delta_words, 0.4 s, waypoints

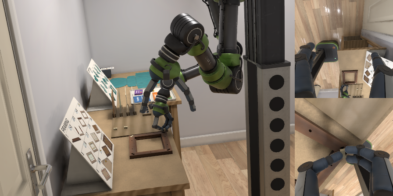R 9 675 1723, 5 100 5, 72 -7 69, 4, tips 0 -11 129, 12 11 130, -12 11 131. L 24 345 1066, -2 100 -2, -100 -2 8, 126, tips 0 75 145, 12 -74 147, -12 -74 147. Base. Camera 1502, -3 28 96, 99 11 0

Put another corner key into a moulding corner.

R left 1 down 3 near 1 tipaway 0 close 4t500502499i500498499m500498499 L right 0 B500500500
